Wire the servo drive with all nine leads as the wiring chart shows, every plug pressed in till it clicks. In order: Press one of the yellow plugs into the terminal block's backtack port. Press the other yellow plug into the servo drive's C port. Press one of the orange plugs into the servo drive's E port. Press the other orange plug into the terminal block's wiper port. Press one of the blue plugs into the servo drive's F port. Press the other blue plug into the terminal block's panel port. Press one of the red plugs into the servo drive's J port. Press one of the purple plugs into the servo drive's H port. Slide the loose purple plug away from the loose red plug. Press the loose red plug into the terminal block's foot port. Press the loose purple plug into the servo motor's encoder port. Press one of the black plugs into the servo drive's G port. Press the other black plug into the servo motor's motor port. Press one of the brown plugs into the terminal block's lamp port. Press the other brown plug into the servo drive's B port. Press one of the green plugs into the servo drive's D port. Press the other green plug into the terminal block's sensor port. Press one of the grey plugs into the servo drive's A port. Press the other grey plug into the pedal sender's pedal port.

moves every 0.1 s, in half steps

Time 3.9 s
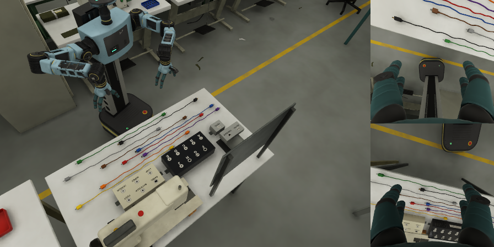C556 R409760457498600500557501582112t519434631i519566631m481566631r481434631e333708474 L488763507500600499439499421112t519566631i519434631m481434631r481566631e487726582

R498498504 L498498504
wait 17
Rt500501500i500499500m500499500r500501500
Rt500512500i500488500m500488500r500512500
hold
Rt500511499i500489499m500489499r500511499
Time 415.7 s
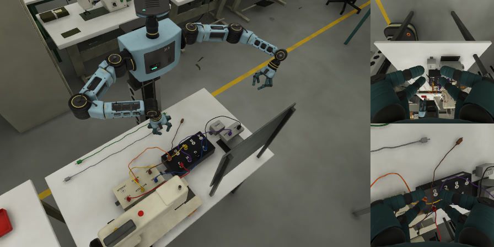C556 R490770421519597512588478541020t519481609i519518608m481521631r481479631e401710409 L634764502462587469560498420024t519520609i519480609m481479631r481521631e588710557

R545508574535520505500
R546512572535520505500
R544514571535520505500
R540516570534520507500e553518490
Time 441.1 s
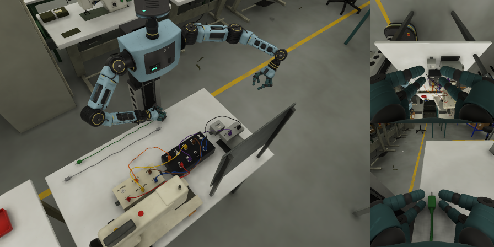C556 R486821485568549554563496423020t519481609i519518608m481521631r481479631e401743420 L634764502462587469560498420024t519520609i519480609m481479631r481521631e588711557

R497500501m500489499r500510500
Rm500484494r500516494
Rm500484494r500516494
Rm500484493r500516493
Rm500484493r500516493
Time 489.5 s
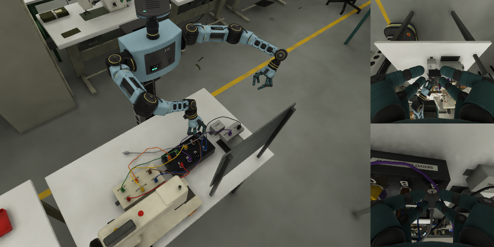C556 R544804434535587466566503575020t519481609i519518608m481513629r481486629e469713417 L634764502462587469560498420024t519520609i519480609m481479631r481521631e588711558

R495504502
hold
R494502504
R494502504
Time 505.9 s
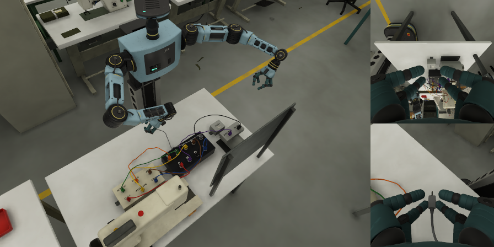C556 R464797439440580496504508600020t519481609i519518608m481513629r481486630e435720405 L634764502462587469560498420024t519520609i519480609m481479631r481521631e588712557

R585478544494510462500
R585482544494510462500e538490504
R584484542494510462500
R582486541494510462500
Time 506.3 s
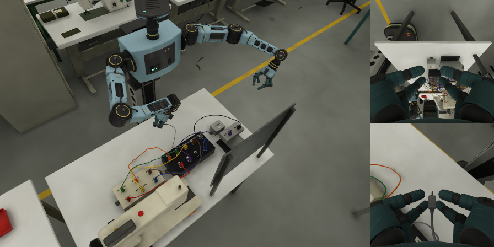C556 R477794445456590495510511599020t519481609i519518608m481513629r481486630e441719405 L634764502462587469560498420024t519520609i519480609m481479631r481521631e588712557

R584488542494510462500
R585492544494510462500
R586494547494510462500
R585496549494510462500
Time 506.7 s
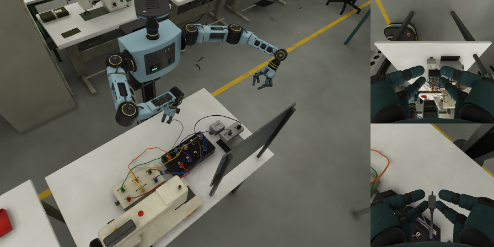C556 R494793453477597492519512597020t519481609i519518608m481513629r481486630e448719407 L634764502462587469560498420024t519520609i519480609m481479631r481521631e588712558

R589500550494510462500
R588502552493510464500
R587504554493508464500
R586502556493508464500
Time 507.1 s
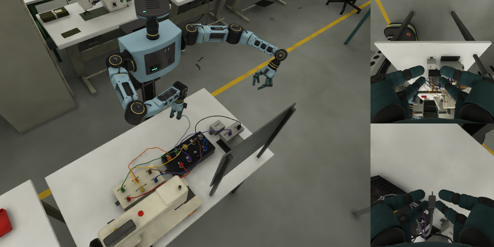C556 R510793461496599488526513596020t519481609i519518608m481513629r481486630e457721411 L634764502462587469560498420024t519520609i519480609m481479631r481521631e588712558

R586502558494508462500e560510537
R585504560494510462500
R584506557493508464500
R584510552493508464500
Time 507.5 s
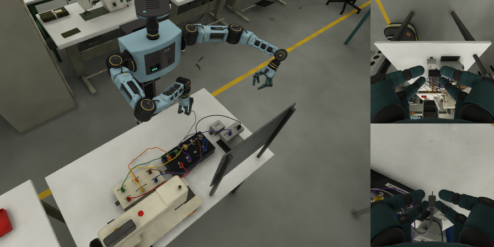C556 R525794469515597483533511594020t519481609i519518608m481513629r481486630e467723418 L634764502462587469560498420024t519520609i519480609m481479631r481521631e588712558

R583510545493508464500
R580510537493508464500
R579510528494508466500
R581512516496506471500
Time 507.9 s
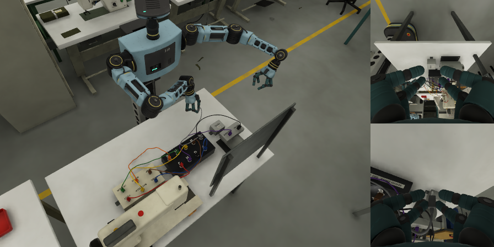C556 R539796475531592478540508591020t519481609i519518608m481513629r481486630e475726425 L634764502462587469560498420024t519520609i519480609m481479631r481521631e588712558

R589516504498504477500
R595520491498504481500
R598522475498502486500
R597524463497502488500e522506537
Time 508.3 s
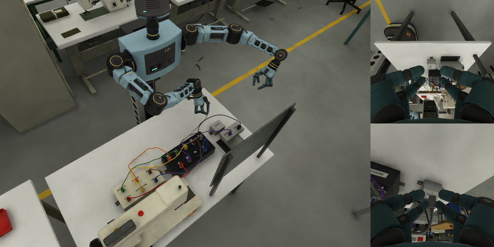C556 R555799473539589476542506590020t519481609i519518608m481513629r481486630e479729431 L634764502462587469560498420024t519520609i519480609m481479631r481521631e588712558

R594522449498500490500
R587520441500500491500
R574520440
R562520443500500496500
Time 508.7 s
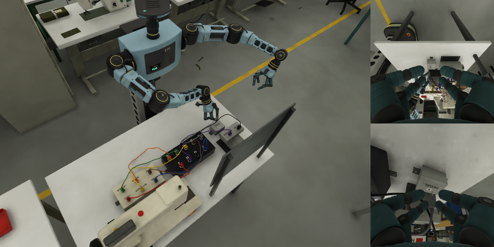C556 R570803463542588475543505590020t519481609i519518608m481513629r481486630e482730437 L634764502462587469560498420024t519520609i519480609m481479631r481521631e588711558

R544524454
R527526471
R512520484
hold
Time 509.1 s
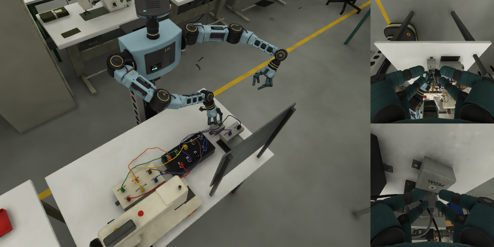C556 R575807458542587475543505590020t519481609i519518608m481513629r481486630e484732440 L634764502462587469560498420024t519520609i519480609m481479631r481521631e588711558

R499504497
hold
hold
hold
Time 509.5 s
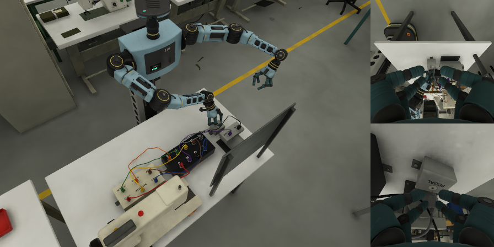C556 R575807458542587475543505590020t519481609i519518608m481513629r481486630e484732440 L634764502462587469560498420024t519520609i519480609m481479631r481521631e588711558

hold
hold
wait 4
R494500504
R492502503
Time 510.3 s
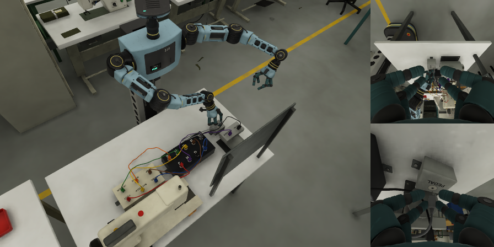C556 R575807458542587475543505590020t519481609i519518608m481513629r481486630e484732440 L634764502462587469560498420024t519520609i519480609m481479631r481521631e588711558

R492502503
R495502502
hold
R497502501
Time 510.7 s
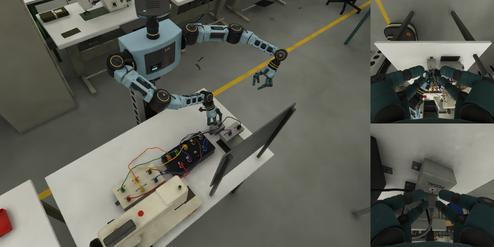C556 R574808459542587475543505590020t519481609i519518608m481513629r481486630e483733440 L634764502462587469560498420024t519520609i519480609m481479631r481521631e588711558

R497502501
R496502500
R496502500
R496502500
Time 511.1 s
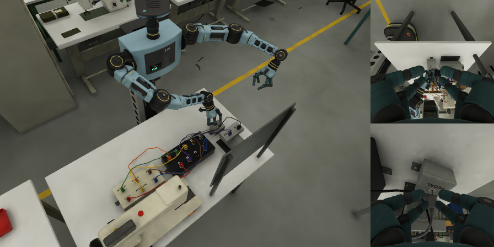C556 R574809459542587475543505590020t519481609i519518608m481513629r481486630e483733440 L634764502462587469560498420024t519520609i519480609m481479631r481521631e588711558

R496502500
R497502501
R497502501
R497502501
